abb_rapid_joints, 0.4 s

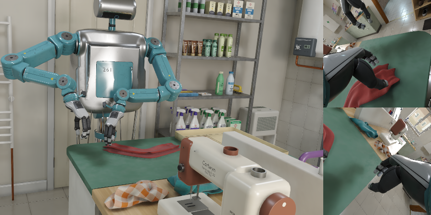R joints 51 61 -69 113 41 -54 43, 465 -251 982, 0 0 -100, 96 29 0, 36, tips 15 22 124, 21 72 126, 4 72 126. L joints 51 10 -93 101 15 -70 64, 349 -85 905, 0 0 -100, -82 57 0, 64, tips 15 -8 124, 21 -86 125, 4 -87 125. Torso joints 428. Base. Camera 1821 -576 1417, -87 44 -21, 44 90 7
T_ROB_R: MoveAbsJ [51.0,60.7,-68.5,113.2,41.5,-53.5,42.8], vmax, fine, tool0;
T_ROB_R: g_MoveTo 35.5;
T_ROB_R: Set_thumb [14.9,21.5,124.4];
T_ROB_R: Set_index [21.4,71.7,125.5];
T_ROB_R: Set_middle [3.9,72.3,125.5];
T_ROB_L: MoveAbsJ [51.1,10.1,-92.8,101.0,14.6,-70.0,64.2], vmax, fine, tool0;
T_ROB_L: g_MoveTo 63.6;
T_ROB_L: Set_thumb [15.0,-7.5,123.9];
T_ROB_L: Set_index [20.8,-85.7,125.0];
T_ROB_L: Set_middle [4.0,-86.6,124.8];
Set_torso [428.2];
Set_base [0.0,0.0,0.0];

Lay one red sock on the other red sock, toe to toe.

T_ROB_R: g_MoveTo 35.4;
T_ROB_R: Set_thumb [14.9,21.1,124.6];
T_ROB_R: Set_index [21.3,72.3,125.5];
T_ROB_R: Set_middle [3.8,72.2,125.0];
T_ROB_L: MoveAbsJ [50.0,10.3,-94.7,97.7,12.9,-66.2,65.4], vmax, fine, tool0;
T_ROB_L: g_MoveTo 63.9;
T_ROB_L: Set_thumb [15.0,-7.3,123.9];
T_ROB_L: Set_index [20.8,-85.9,125.0];
T_ROB_L: Set_middle [4.1,-86.8,124.8];
Set_base [-0.1,0.2,0.0];
